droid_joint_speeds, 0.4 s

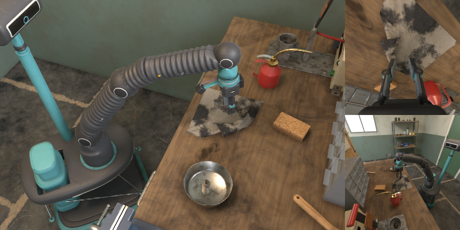R joints 34 27 42 1 106 -26, 551 -328 903, 9 -3 -100, 14 99 -2, 32. Torso joints 148. Camera 135 -962 1804, 19 59 -78, 93 -37 -5

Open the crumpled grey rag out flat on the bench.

[0.22, 0.12, -0.16, -0.02, 0.24, -0.62, 0.67, 0.000]
